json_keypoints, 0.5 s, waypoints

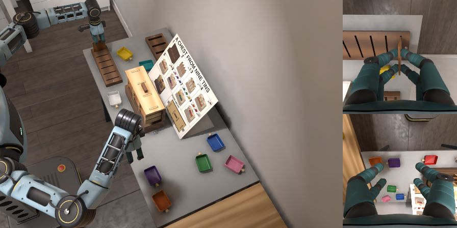R 474 -276 290, 0 0 -100, 0 100 0, 60, tips 19 -38 131, 19 38 131, -19 38 131, -19 -38 131. L 565 463 100, 1 0 -100, -1 100 0, 0, tips 19 6 131, 19 -8 131, -19 -7 131, -19 7 130. Base. Camera 341 -724 1352, 27 43 -86, 91 -41 8
{"right": {"points": [474.1, -276.6, 410.5, 473.9, -316.4, 290.4, 473.8, -236.5, 290.5], "thumb": [18.6, -38.3, 131.1], "index": [18.6, 37.9, 130.9], "middle": [-18.6, 37.8, 130.6], "ring": [-18.6, -37.9, 130.6]}, "left": {"points": [563.8, 463.8, 219.7, 564.8, 473.3, 99.7, 564.9, 453.3, 99.8], "thumb": [18.6, 5.9, 130.8], "index": [18.6, -7.5, 131.0], "middle": [-18.6, -6.8, 131.0], "ring": [-18.6, 6.7, 130.2]}, "base": [0.0, 0.0, 0.000]}

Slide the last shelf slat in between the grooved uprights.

{"right": {"points": [474.3, -276.7, 410.3, 474.1, -316.6, 290.3, 474.0, -236.5, 290.4], "thumb": [18.6, -37.8, 130.9], "index": [18.6, 37.7, 130.9], "middle": [-18.6, 37.7, 130.7], "ring": [-18.6, -37.7, 130.7]}, "left": {"points": [563.4, 464.7, 243.3, 564.0, 474.2, 123.3, 564.2, 454.1, 123.4], "thumb": [18.5, -18.8, 115.7], "index": [18.6, 27.2, 105.3], "middle": [-18.6, 28.6, 105.4], "ring": [-18.6, -25.3, 107.0]}, "base": [-0.1, 0.0, 0.000]}
